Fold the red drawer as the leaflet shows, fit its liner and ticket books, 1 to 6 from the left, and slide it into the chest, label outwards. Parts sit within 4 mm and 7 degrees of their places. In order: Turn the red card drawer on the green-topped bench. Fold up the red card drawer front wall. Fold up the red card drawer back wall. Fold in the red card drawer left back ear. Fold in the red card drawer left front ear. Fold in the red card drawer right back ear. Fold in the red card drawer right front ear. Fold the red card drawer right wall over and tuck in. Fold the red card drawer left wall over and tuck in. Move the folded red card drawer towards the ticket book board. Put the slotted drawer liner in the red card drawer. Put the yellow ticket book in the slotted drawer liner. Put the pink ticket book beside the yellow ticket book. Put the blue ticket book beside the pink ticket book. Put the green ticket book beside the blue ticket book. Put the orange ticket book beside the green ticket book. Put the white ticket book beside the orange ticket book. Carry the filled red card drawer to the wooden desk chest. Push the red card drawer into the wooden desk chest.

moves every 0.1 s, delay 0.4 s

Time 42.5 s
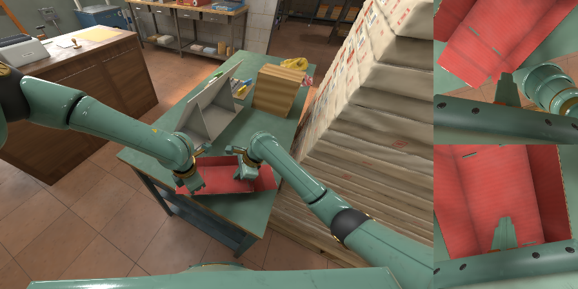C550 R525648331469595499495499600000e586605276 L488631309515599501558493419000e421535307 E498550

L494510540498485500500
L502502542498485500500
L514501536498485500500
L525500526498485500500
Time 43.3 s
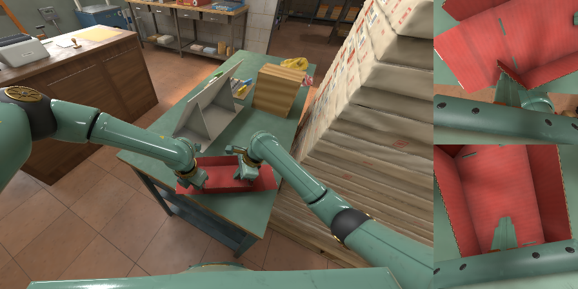C550 R525648331469595499495499600000e586605276 L491643322514599501588488454000e426547308 E498550

L509499494498485500500
L496494506498485500500
L486486517498485500500
L484475518498485500500
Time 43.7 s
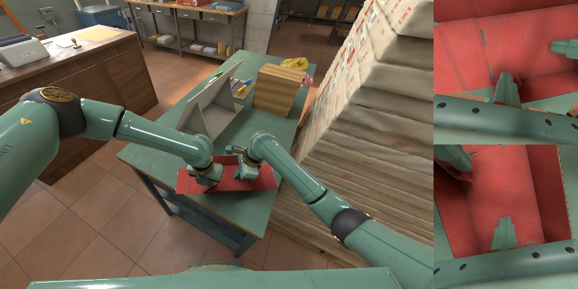C550 R525648331469595499495499600000e586605276 L502643321514599500596487475000e436547310 E498550

L485469515498486500500
L483477525500492500500e486482497
L481491539502498500500
L481498546502500500500
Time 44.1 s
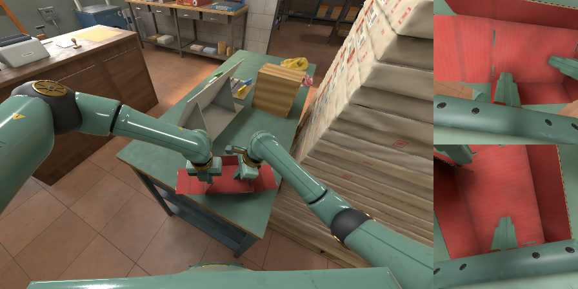C550 R525648331469595499495499600000e586605276 L498636325514599501599486499000e432542309 E498550

L481500546503500500500
L482506545508500500500
L483514541512500501500
L489527526509500501500
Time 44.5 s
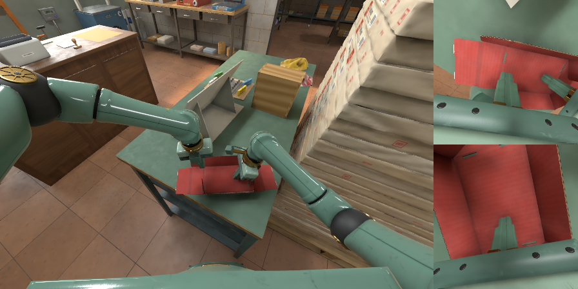C550 R525648331469595499495499600000e586605276 L490630340514599503599486506000e427540308 E498550

L496536507503500501500
L499526481494500500500e501512499
L500511462488500499500
L507502459490500499500
